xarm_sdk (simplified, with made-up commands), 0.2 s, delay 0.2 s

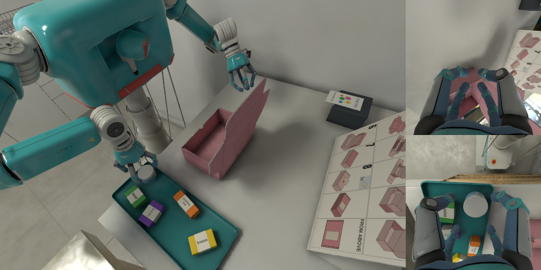R 311 -244 78, -1 0 -100, 70 71 -1, 81, tips 0 -47 123, 48 0 123, 0 47 123, -48 0 123. L 444 228 136, 55 -20 -81, 65 72 26, 26, tips 0 20 123, 20 0 123, 0 -20 123, -20 0 123. Base. Camera 720 -349 605, -45 47 -76, 80 59 -11
right.set_servo_cartesian([310.8, -243.8, 77.9, -179.5, -0.4, 135.3])
right.set_gripper_position(547)
right.move_thumb(0.0, -47.2, 123.0)
right.move_index(47.7, 0.0, 123.4)
right.move_middle(0.0, 47.4, 123.4)
right.move_ring(-47.6, 0.0, 123.5)
left.set_servo_cartesian([443.6, 228.2, 136.1, 161.9, 31.7, 128.1])
left.set_gripper_position(176)
left.move_thumb(0.0, 19.7, 122.9)
left.move_index(19.7, 0.0, 123.0)
left.move_middle(0.0, -19.8, 123.1)
left.move_ring(-19.7, 0.0, 123.0)
base.move(0.0, 0.0, 0.0)

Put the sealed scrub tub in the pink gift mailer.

right.set_servo_cartesian([314.4, -239.0, 43.3, -179.6, -0.4, 135.3])
right.set_gripper_position(375)
right.move_thumb(0.0, -32.5, 122.0)
right.move_index(26.2, 0.0, 120.4)
right.move_middle(0.0, 25.9, 120.4)
right.move_ring(-26.1, 0.0, 120.5)
left.set_servo_cartesian([443.7, 228.3, 136.1, 161.9, 31.7, 128.1])
left.move_thumb(0.0, 19.4, 122.9)
left.move_index(19.8, 0.0, 123.0)
left.move_middle(0.0, -19.9, 123.1)
left.move_ring(-19.8, 0.0, 122.9)
